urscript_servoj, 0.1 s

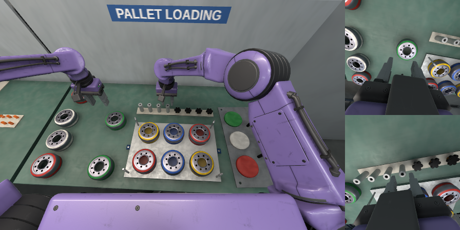R joints 118 -14 31 65 -7 -66 62, 554 27 97, 0 0 -100, -4 -100 0, 36. L joints 145 47 22 104 -38 -75 47, 495 330 171, 0 0 -100, -4 -100 0, 52. Torso joints 805. Base. Head 0 57. Camera 120 0 647, 54 0 -84, 0 -100 0
servoj([2.0574, -0.2443, 0.5449, 1.1421, -0.1304, -1.1538, 1.0844]) # right
rq_move(157) # right
servoj([2.5258, 0.8200, 0.3811, 1.8111, -0.6591, -1.3166, 0.8123]) # left
rq_move(114) # left
set_torso([0.805])
set_base([0.000, 0.000, 0.0000])
set_head([0.0007, 0.9991])

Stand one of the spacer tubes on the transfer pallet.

servoj([2.0437, -0.2489, 0.5395, 1.1320, -0.1337, -1.1483, 1.0809]) # right
set_base([0.000, 0.000, -0.0003])
